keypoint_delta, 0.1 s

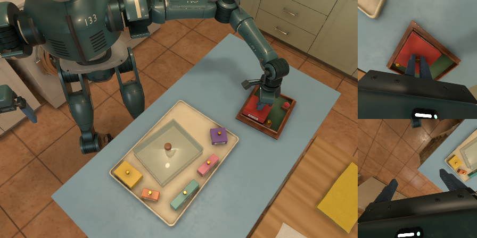R -445 608 355, 0 100 0, 97 0 25, 110. L 322 863 587, 0 100 0, 18 0 98, 12. Base. Camera 1737, 0 86 52, 100 -1 0

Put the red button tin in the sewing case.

R500500500 L500505500498501489502501511 B500500500
